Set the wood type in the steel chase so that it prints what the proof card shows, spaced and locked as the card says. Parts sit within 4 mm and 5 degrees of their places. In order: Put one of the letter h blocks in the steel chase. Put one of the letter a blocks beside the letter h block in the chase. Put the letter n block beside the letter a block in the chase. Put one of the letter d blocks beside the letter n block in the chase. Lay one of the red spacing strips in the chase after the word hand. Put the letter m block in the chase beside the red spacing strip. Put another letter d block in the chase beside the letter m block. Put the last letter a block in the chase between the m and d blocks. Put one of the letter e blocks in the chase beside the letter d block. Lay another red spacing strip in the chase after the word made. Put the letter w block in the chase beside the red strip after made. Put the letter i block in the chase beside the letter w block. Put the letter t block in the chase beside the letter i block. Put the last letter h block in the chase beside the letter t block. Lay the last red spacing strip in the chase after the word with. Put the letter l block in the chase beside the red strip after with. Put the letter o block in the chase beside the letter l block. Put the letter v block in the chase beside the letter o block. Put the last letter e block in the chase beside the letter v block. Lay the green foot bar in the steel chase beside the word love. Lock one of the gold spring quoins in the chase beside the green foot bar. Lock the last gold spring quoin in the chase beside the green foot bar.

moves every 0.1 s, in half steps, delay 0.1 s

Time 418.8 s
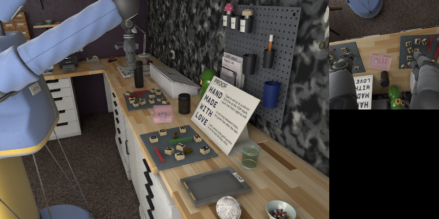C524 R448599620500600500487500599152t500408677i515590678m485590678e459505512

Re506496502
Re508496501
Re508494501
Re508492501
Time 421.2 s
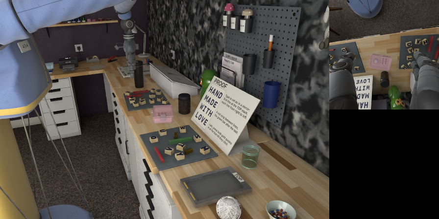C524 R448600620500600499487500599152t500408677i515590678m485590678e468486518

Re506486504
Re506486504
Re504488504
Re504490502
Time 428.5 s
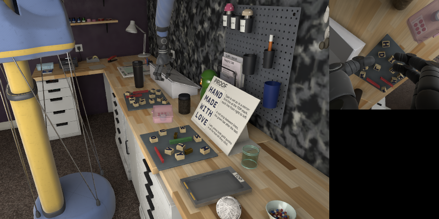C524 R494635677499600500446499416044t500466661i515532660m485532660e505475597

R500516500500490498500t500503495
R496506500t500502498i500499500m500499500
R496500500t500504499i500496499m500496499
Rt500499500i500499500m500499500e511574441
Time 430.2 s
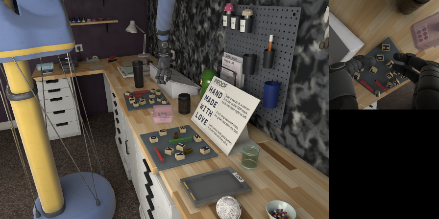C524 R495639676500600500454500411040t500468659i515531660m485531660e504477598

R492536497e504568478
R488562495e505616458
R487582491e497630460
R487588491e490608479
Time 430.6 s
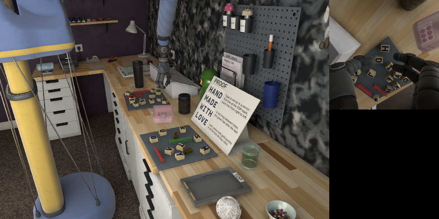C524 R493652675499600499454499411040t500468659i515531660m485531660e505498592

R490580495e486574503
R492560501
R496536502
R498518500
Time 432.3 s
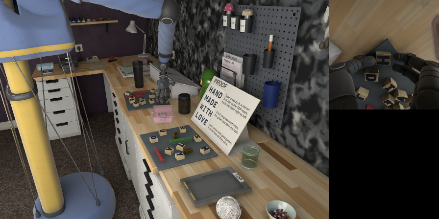C524 R492674673499600500455500411040t500468659i515531660m485531660e501518590

Rt500505500i500496500m500496500
R498498500t500512500i500489500m500489500
Ri500489500m500489500
Rt500500499i500501500m500501500
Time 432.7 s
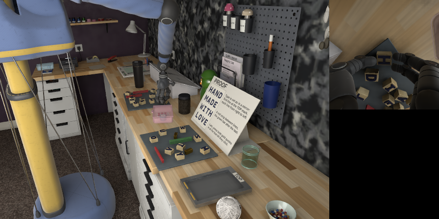C524 R492674674500600500455500411030t500473659i515527660m485526660e501518590

Rt500501497i500498498m500501498
Rt500505495i500495496m500498497
Rm500496498
Rt500507498i500493498m500494499
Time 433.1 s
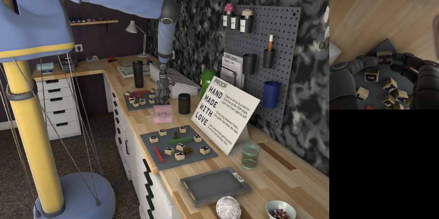C524 R492674674500600500455500411029t500474657i515527659m485525659e501518590

Ri500492498m500496499
hold
Rt500507498i500491497m500498500
Ri500490497
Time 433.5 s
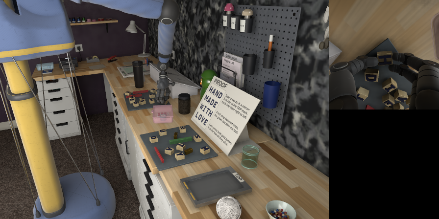C524 R492674674500600500455500411027t500475658i515527660m485522658e501518590

hold
R498494500
R498480500
R498462496
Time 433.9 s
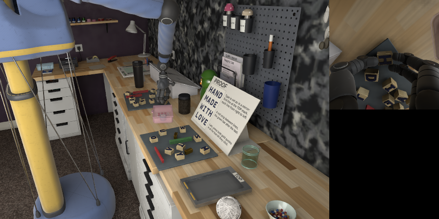C524 R492673674500600500455500411026t500475658i515527660m485521659e501517590

R496442480
R497428458
R496424428500502500500
R496430402498506500500
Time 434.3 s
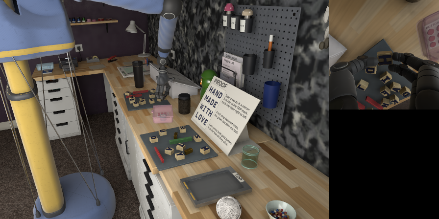C524 R492660667500600501454501411026t500475658i515527660m485521659e505507578

R497440388498508500500t500508497i500489496e516454394
R501452384498510500500e509460389
R509466381498512502500e501472384
R517476378498512502500e495476378
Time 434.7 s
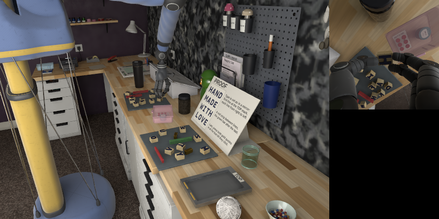C524 R492649645501600500450501414026t500475658i515527660m485521659e508499559

R527486378500512502500e487482381
R533494379500512500500e481486383
R535498381498512500500e477488387
R533504383498514502500e474490396
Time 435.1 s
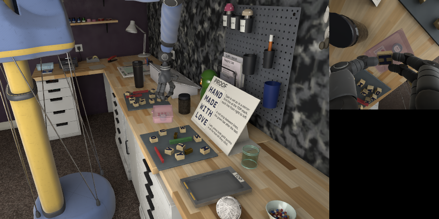C524 R499646615500600501441501419026t500475658i515527660m485521659e504493526

R535506385498514500500e470490398
R541504384498512500500e464496398
R543504386500512500500e454514393
R545506384500512500500e452512399
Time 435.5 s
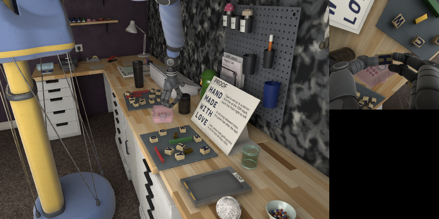C524 R508648589500600500433500426026t500476658i515527660m485521659e495493502

R545506382498512498500
R545504386498512498500
R545506386500512498500
R543506384500512498500e461496441
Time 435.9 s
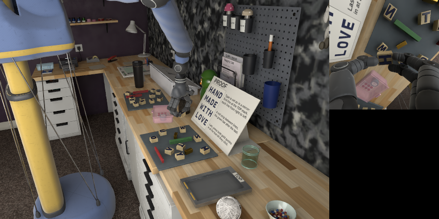C524 R517649566500600500427500431026t500476658i515527660m485521659e488493489

R543504384500512500500i500488495m500499501e464490447
R543504386500512500500e469496456
R543504382498512498500e467498456
R541502382498512498500e471500464
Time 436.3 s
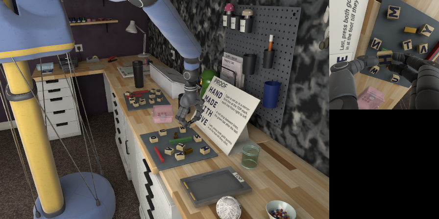C524 R529652537500600500420500439025t500476658i515527660m485521659e477491474

R539502385500512498500e473500468
R539502387500512498500
R537502385500512498500
R537500385498512500500
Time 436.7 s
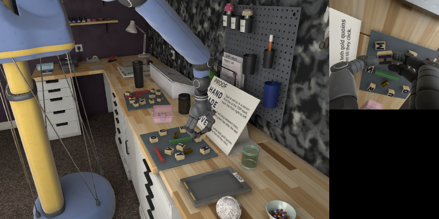C524 R537653514500600500416500446025t500476658i515527660m485521660e472490468

R539502383498514500500
R543504382500514498500e502508504
R541504380498512498500
R543502382498512498500
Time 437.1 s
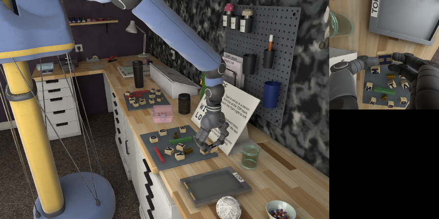C524 R547655484500600501410500456025t500476658i515527660m485521660e470492465

R541504384498512498500
R539506389498512498500
R529516409500510498500
R521526434498508498500
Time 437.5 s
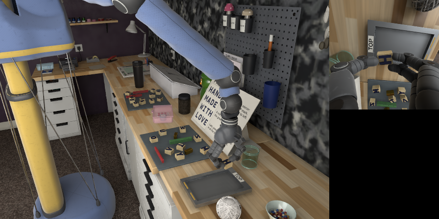C524 R557657459499600500407499464025t500476658i515527660m485521660e473498469

R513530463498506498500
R503526486498504498500
R498516494
R498504500
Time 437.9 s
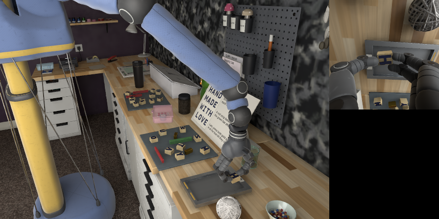C524 R560664451499600500405499468025t500476658i515527660m485521660e475505474

R498498502
hold
hold
hold
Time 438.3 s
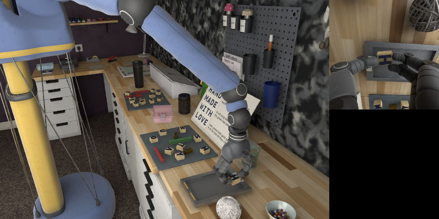C524 R560665451500600500405500468025t500476658i515527660m485521660e475505474

R496496500
hold
R502492506
R507492511
R507492513
R505494512
